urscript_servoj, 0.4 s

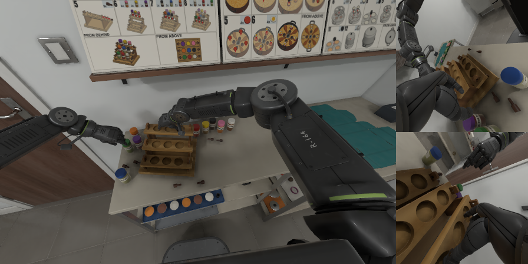R joints 96 7 -118 73 89 -24 -15, 611 86 150, 40 -7 -91, 17 99 0, 60, tips 13 -10 103, 13 89 104, 5 36 62, -9 34 55, -18 32 50. L joints 77 65 -86 87 122 -62 -95, 527 292 162, 29 -5 -96, 16 99 0, 21, tips 12 -16 105, 12 -63 106, 5 -36 62, -9 -34 55, -18 -33 49. Torso joints 729. Base. Camera 134 -7 620, 68 -8 -73, -11 -99 0
servoj([1.6838, 0.1233, -2.0677, 1.2755, 1.5538, -0.4160, -0.2615]) # right
rq_move(64) # right
set_thumb([0.013, -0.010, 0.103]) # right
set_index([0.013, 0.089, 0.104]) # right
set_middle([0.005, 0.036, 0.062]) # right
set_ring([-0.009, 0.034, 0.055]) # right
set_little([-0.018, 0.032, 0.050]) # right
servoj([1.3465, 1.1347, -1.4954, 1.5222, 2.1293, -1.0868, -1.6501]) # left
rq_move(189) # left
set_thumb([0.012, -0.016, 0.105]) # left
set_index([0.012, -0.063, 0.106]) # left
set_middle([0.005, -0.036, 0.062]) # left
set_ring([-0.009, -0.034, 0.055]) # left
set_little([-0.018, -0.033, 0.049]) # left
set_torso([0.729])
set_base([0.000, 0.000, 0.0000])

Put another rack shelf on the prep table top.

servoj([1.6864, 0.1235, -2.0731, 1.2837, 1.5407, -0.4123, -0.2438]) # right
rq_move(114) # right
set_thumb([0.013, 0.000, 0.105]) # right
set_index([0.013, 0.077, 0.106]) # right
set_middle([0.005, 0.037, 0.062]) # right
set_ring([-0.008, 0.034, 0.055]) # right
servoj([1.3951, 1.0784, -1.5493, 1.5845, 2.0938, -1.0164, -1.5382]) # left
rq_move(99) # left
set_thumb([0.013, 0.005, 0.105]) # left
set_index([0.013, -0.084, 0.105]) # left
set_middle([0.005, -0.037, 0.062]) # left
set_little([-0.018, -0.034, 0.049]) # left
